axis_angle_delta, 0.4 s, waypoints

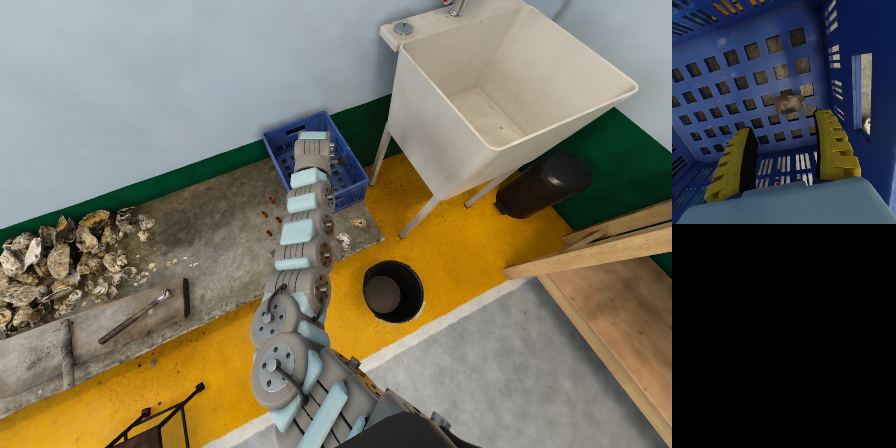R 732 -165 122, 6 -1 -100, -100 -4 -6, 72. Base. Camera 271 -23 902, 33 -15 -93, -41 -91 0

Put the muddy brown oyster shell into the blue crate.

position: 0.9 0.1 7.8; rotation: -0.32 -0.95 0.00 4.6
base: 0.0 0.0 0.0
